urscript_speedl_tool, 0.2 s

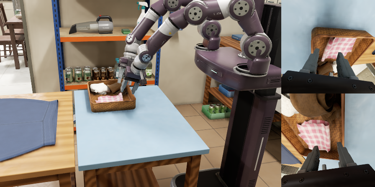R -68 498 1291, -17 90 -39, 93 28 24, 47. L -47 500 1195, -34 90 27, -93 -28 -24, 46. Base. Camera 1398, 1 40 92, 100 -3 0

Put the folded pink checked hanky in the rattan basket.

speedl(in_tool([-0.036, 0.042, -0.136, -0.15, -0.02, 0.03]), a=5) # right
rq_move(117) # right
speedl(in_tool([0.082, -0.039, -0.176, 0.15, 0.00, -0.06]), a=5) # left
rq_move(118) # left
set_base([0.000, 0.000, 0.00])
